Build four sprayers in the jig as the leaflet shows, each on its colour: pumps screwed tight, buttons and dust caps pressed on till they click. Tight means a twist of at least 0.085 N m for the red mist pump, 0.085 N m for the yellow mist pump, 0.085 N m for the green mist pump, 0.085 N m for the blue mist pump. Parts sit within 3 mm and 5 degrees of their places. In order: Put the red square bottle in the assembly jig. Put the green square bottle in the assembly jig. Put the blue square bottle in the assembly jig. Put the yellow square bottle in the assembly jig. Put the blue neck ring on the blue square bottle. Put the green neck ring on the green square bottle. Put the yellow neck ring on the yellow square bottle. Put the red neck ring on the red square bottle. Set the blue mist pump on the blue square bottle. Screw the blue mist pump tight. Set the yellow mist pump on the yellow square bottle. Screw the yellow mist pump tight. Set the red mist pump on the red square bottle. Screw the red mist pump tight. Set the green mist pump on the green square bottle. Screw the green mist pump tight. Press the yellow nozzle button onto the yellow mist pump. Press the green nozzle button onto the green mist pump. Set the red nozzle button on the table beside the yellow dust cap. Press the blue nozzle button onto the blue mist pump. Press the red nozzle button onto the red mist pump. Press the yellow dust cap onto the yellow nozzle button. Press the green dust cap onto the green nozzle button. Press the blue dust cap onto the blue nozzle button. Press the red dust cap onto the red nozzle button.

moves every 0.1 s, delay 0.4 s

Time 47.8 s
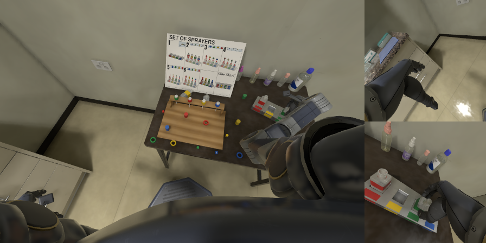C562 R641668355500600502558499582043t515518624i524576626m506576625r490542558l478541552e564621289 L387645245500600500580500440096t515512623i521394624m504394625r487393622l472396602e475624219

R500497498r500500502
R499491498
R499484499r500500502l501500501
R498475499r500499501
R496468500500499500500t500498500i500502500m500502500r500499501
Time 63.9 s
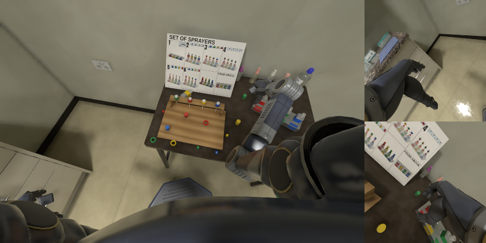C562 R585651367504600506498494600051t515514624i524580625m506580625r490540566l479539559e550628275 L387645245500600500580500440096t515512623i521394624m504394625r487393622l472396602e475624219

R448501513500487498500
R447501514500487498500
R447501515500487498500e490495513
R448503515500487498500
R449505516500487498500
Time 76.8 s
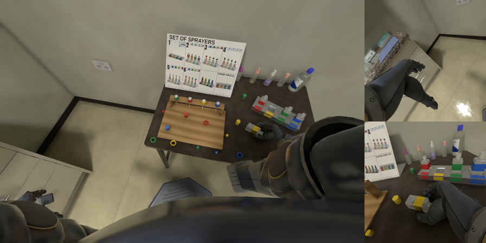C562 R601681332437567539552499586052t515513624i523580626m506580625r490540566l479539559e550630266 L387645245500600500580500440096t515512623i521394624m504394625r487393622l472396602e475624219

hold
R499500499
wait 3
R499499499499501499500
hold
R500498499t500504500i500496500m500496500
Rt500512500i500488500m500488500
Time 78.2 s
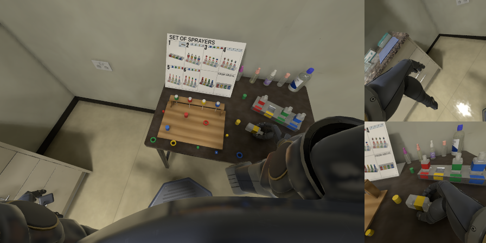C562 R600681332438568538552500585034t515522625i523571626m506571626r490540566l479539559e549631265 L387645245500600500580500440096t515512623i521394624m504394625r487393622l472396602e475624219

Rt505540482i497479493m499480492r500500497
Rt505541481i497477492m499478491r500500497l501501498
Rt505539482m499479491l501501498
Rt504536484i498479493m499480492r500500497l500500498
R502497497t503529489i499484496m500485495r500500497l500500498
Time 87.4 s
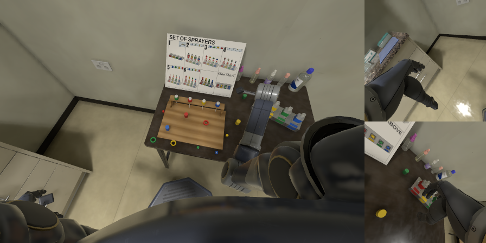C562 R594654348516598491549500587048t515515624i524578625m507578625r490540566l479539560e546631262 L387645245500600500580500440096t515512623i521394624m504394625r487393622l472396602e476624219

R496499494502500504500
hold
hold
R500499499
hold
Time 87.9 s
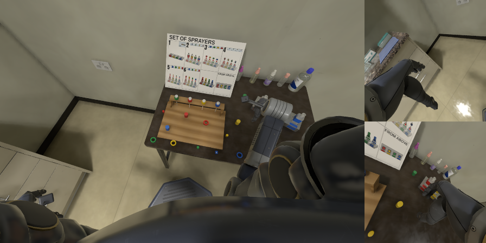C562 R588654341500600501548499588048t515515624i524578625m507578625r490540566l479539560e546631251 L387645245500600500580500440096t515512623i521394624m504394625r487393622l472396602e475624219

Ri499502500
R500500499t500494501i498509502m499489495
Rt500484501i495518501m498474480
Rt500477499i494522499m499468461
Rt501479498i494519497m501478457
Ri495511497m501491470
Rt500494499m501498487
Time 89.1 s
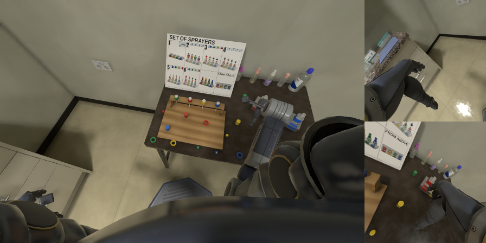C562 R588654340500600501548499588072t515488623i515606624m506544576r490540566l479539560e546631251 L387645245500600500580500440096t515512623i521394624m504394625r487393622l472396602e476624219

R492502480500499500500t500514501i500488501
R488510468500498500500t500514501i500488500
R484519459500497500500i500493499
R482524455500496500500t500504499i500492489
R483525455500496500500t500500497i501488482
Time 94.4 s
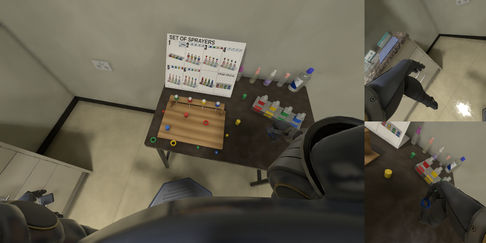C562 R612666323498600501531500595013t518526607i518565608m506545563r490542556l478541551e571624232 L387645245500600500580500440096t515512623i521394624m504394625r487393622l472396602e475624219

R549483524501499499500
R548486524501499498500
R543493521501499498500
R535502517
R525508511501500498500
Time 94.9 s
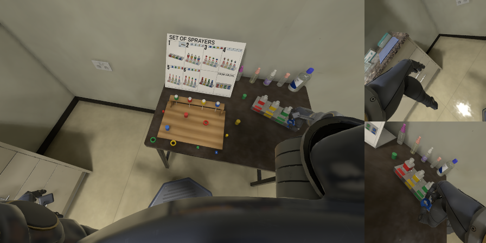C562 R636659336498600501528500596013t518527607i518565608m506545563r490543556l478541551e598611244 L387645245500600500580500440096t515512623i521394624m504394625r487393622l472396602e475624219

R513510504
R504508499
hold
R501500498
hold
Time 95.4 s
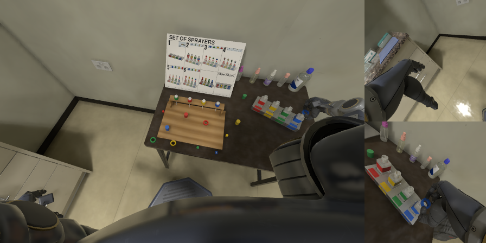C562 R654660346499600502526499597013t518527607i518565608m506545563r490543556l478541551e607603256 L387645245500600500580500440096t515512623i521394624m504394625r487393622l472396602e475624219

hold
hold
hold
R499498498
hold
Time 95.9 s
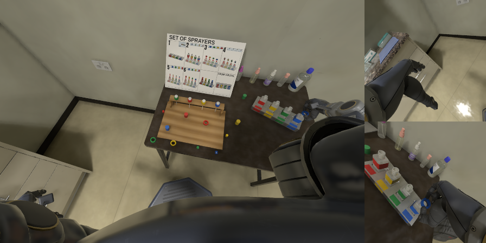C562 R654662346500600502526498597013t518527607i518565608m506545563r490543556l478541551e606603256 L387645245500600500580500440096t515512623i521394624m504394625r487393622l472396602e475624219

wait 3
R499499499
R498500499
R498502499
R499503499
R499504499
R500504499
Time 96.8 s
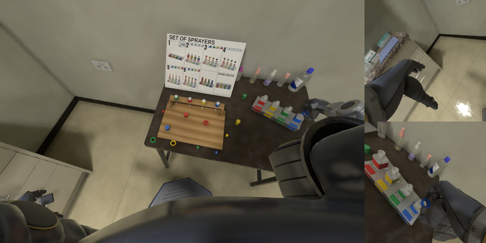C562 R654661346500600502526498597013t518527607i518565608m506545563r490543556l478541551e606604256 L387645245500600500580500440096t515512623i521394624m504394625r487393622l472396602e475624219

R500503500
R499503500
R499504499
R499504499
R499504499e497504503
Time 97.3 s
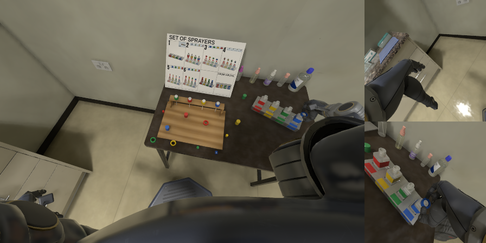C562 R654664346500600502526498597013t518527607i518565608m506545563r490543556l478541551e606604256 L387645245500600500580500440096t515512623i521394624m504394625r487393622l472396602e475624219

R499504499
R500504499
R500503500
hold
R499501499
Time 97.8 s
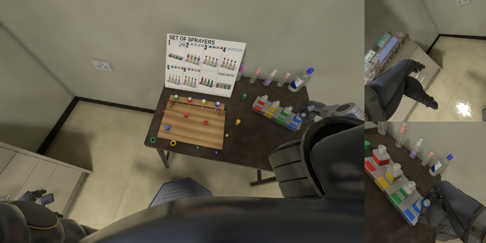C562 R654667346500600502526498597013t518527607i518565608m506545563r490543556l478541551e605605257 L387645245500600500580500440096t515512623i521394624m504394625r487393622l472396602e475624219

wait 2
Rt499502499i500495498
Rt500501500i500499500
R500500499t500499500i500501500
Rt500497500i500503500
Rt499495501i500504500
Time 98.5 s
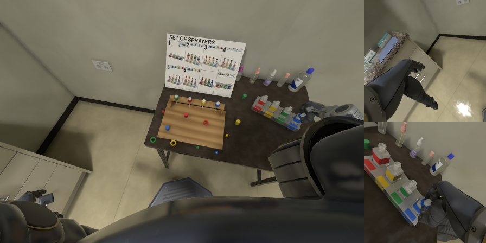C562 R654667346500600502526498597013t518527607i518565608m506545563r490543556l478541551e605606258 L387645245500600500580500440096t515512623i521394624m504394625r487393622l472396602e475624219

Rt499492501i499508500m500499502r500499502l500499502
Rt497490501i499511500m500499506r500497503l500499503
Rt497491500i498510499m500498507r500498507
Rt497493499i499503499m500499507r500500505l501499505
Rt499496499i499499500m500500506r500500503
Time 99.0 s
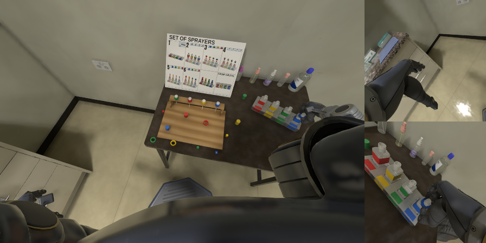C562 R655668346500600502526498597018t517524607i518568608m506545563r490543556l478541551e605605258 L387645245500600500580500440096t515512623i521394624m504394625r487393622l472396602e475624219

R499501499t501498499m500500502r500500502l500500503
Rt502503499m500501503r500500502l500500502
Rt502504499i500499500r500500502l500500502
Rr500500502
hold
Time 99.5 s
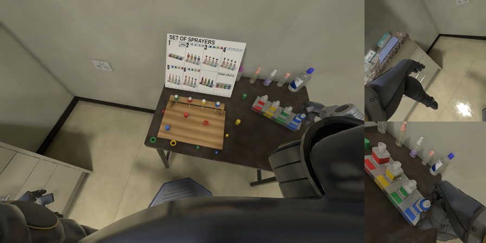C562 R655668346500600502526498597030t514514607i516577607m506543572r490541563l479540557e605605258 L387645245500600500580500440096t515512623i521394624m504394625r487393622l472396602e475624219

Rr500499501
R499496499r500499501
R499490499
R496482499
R491476497500499500500
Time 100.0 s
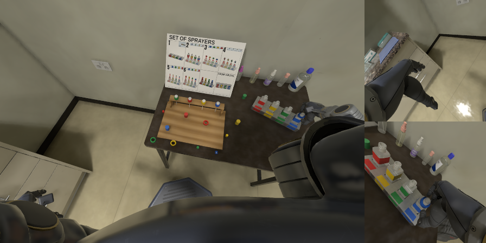C562 R654668346500600502526498597026t516518606i516576608m506544574r490541565l479540559e605605258 L387645245500600500580500440096t515512623i521394624m504394625r487393622l472396602e475624219

R482476496500497500500
R467483494500493500500
R454492492500490501500
R449499492500488501500e482516483
R448503492500488500500e480517486
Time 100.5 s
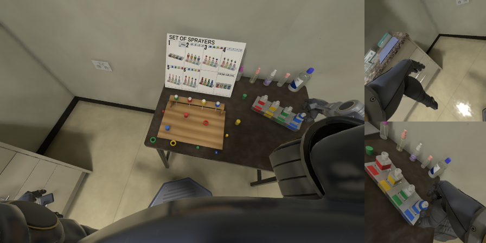C562 R650658345500600502524498597026t516518606i516576608m506544574r490540566l479540559e605605253 L387645245500600500580500440096t515512623i521394624m504394625r487393622l472396602e475624219

R448504493499488500500e480515487
R447504493499488500500
R446504493500488501500
R447504494500488501500
R448504494499488500500
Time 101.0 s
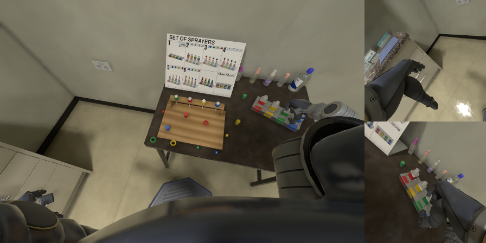C562 R623658341500600502503498600026t516518606i516576608m506544574r490540566l479540559e596613243 L387645245500600500580500440096t515512623i521394624m504394625r487393622l472396602e475624219

R448503493499488500500
R448502493500488501500
R448503493500488501500
R447504493500488500500
R447505492499488500500
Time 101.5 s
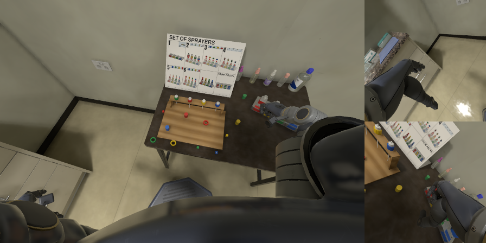C562 R594660338500600501480499598026t516518606i516576608m506544574r490540566l479540559e585619237 L387645245500600500580500440096t515512623i521394624m504394625r487393622l472396602e475624219

R448504492499488500500
R448504492500488500500
R447505492500488501500
R448505492500489501500
R447504492499489500500
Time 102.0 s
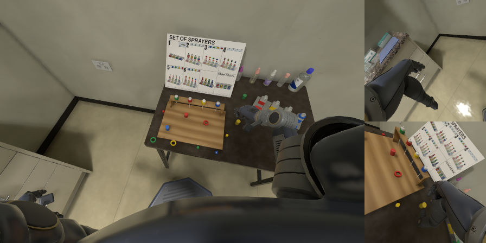C562 R565662334500600501458499591026t516518606i516576608m506544574r490540566l479540559e578622234 L387645245500600500580500440096t515512623i521394624m504394625r487393622l472396602e476624219

R447504493500488500500
R448506494500488500500
R448506494500488501500
R447505493500488501500e488508517
R447504493500488500500e484509517
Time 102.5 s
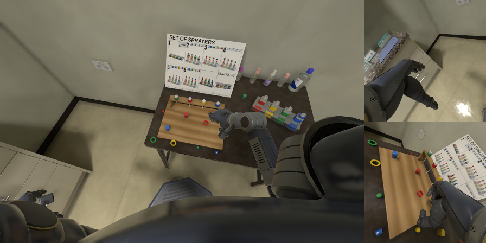C562 R536665330500600501439499579026t516518606i516576608m506544574r490540566l479540559e576624237 L387645245500600500580500440096t515512623i521394624m504394625r487393622l472396602e476624219

R447503493500489500500e476510517
R447503493500489500500e472509515
R447504492500488500500
R447504492500488501500
R449504494500488501500
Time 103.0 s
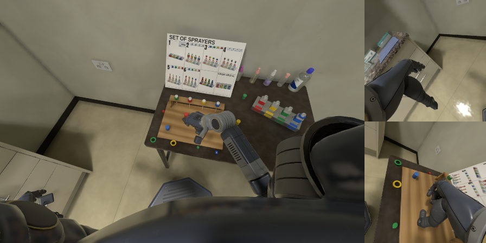C562 R506668326500600500423500563026t516518606i516576608m506544574r490540566l479540559e567628246 L387645245500600500580500440096t515512623i521394624m504394625r487393622l472396602e475624219

R450505494500488500500
R451509493500489500500
R456513494500490500500
R465517495501492501500
R477517496501495501500
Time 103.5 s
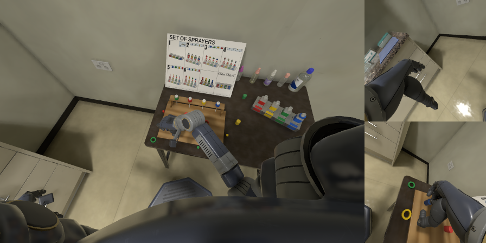C562 R477671322500600499410500544026t516518606i516576608m506544574r490540566l479540559e547631252 L387645245500600500580500440096t515512623i521394624m504394625r487393622l472396602e476624219

R491515498
R500510499
hold
hold
hold
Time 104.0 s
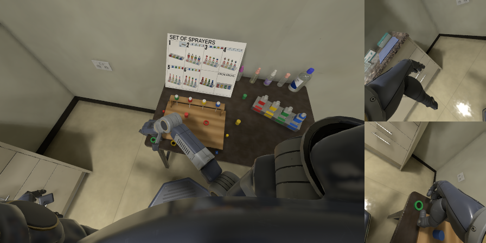C562 R460680320500600499405500532026t516518606i516576608m506544574r490540566l479540559e535630255 L387645245500600500580500440096t515512623i521394624m504394625r487393622l472396602e476624219

hold
R501500500
hold
R502500500
hold
R501500499
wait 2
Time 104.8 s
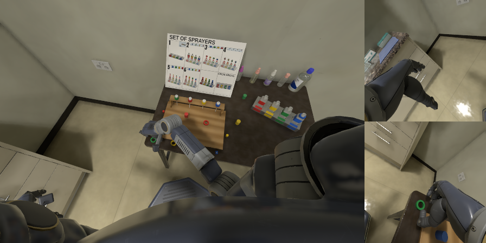C562 R461681320499600500405500532026t516518606i516576608m506544574r490540566l479540559e536630255 L387645245500600500580500440096t515512623i521394624m504394625r487393622l472396602e476624219

R501503499
R501507498
R501511498
R501513498
R501510498
R501506498t500503500i500497500
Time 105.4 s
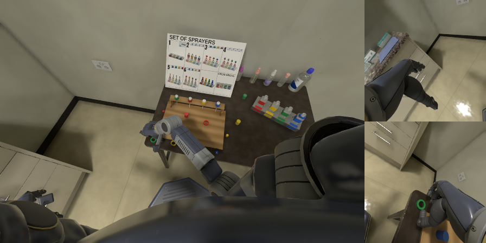C562 R461683320499600500405500532026t516518606i516576608m506544574r490540566l479540559e536630255 L387645245500600500580500440096t515512623i521394624m504394625r487393622l472396602e476624219

R500503499t501511500i501488500
R501502499t501511500
R502502499499499500500t501509500i501490501
Rt500502500i500500501
Rt499495499i500498499m500500499r500500499
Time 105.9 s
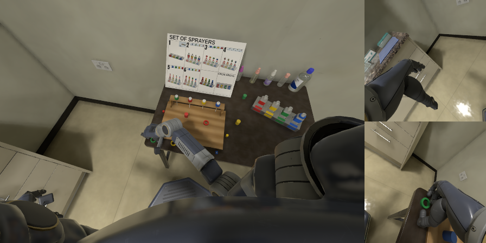C562 R461687320499600500405499532022t516521606i517572607m506544574r490540566l479540559e537630255 L387645245500600500580500440096t515512623i521394624m504394625r487393622l472396602e476624219

Rt500498498i501495497m500500497r500500497l500500498
Rt500501498i501493497l501500497
Ri501495498m500500497r500500497
R501500499t501507499i501494499m500500497r500500497l501501498
R501495499i501493499m500500497r500500497l500500498
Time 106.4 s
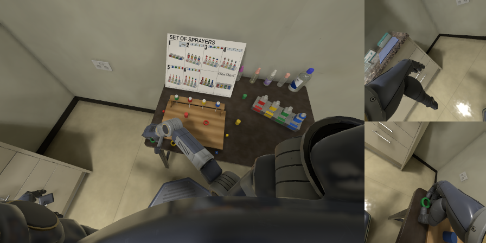C562 R461687320499600499405499532015t516524606i518565607m506544573r490540565l479540559e536630255 L387645245500600500580500440096t515512623i521394624m504394625r487393622l472396602e476624219

R502488499i501492498m500500497r500500497l500500498
R509477502501502500500i501491497m500500497r500500497l500500498
R519470504501505500500
R532471506500509500500t500506497m500500497r500501497l500501498
R542475508500511500500
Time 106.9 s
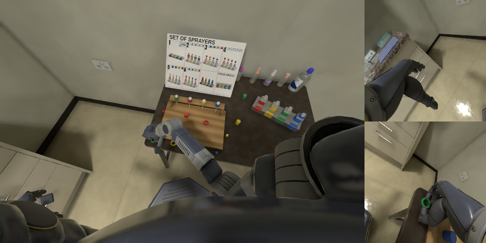C562 R461685320499600499405499532013t517526607i518565608m506544568r490540561l479540555e537630255 L387645245500600500580500440096t515512623i521394624m504394625r487393622l472396602e476624219

R548480508500511500500t500505497m500500497l500501498
R550484508499511500500
R551488509499511500500m500501498r499501499
R551491509500511500500e528496491
R551493509500511499500e527495491
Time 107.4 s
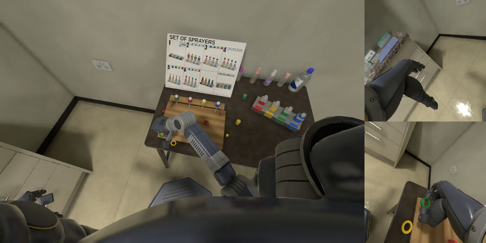C562 R480671324499600500412499547013t518526607i517565608m506544564r490541557l478541552e549631252 L387645245500600500580500440096t515512623i521394624m504394625r487393622l472396602e476624219

R550494510500511499500r500502499
R551495510500512500500
R551495510500511500500
R552494510500511500500
R552494509500511500500
